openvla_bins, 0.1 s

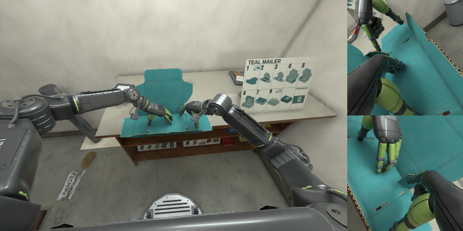R 85 17 628, -5 60 80, -60 -66 46, 72, tips 15 -12 123, 15 106 123, 6 43 74, -10 40 66, -21 39 60. L -76 41 653, 3 65 76, -99 11 -6, 96, tips 15 13 123, 21 -106 124, 4 -107 125, -13 -107 122, -28 -104 102. Base. Head -4 49. Camera 1353, 0 -66 -75

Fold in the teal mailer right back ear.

126 128 128 128 129 129 192 128 128 128 128 128 128 128 128 128 128 128 128 128 128 128 128 128 128 128 128 128 255 128 128 128 128 128 128 128 128 128 128 128 128 128 128 128 128 128 128 128 128
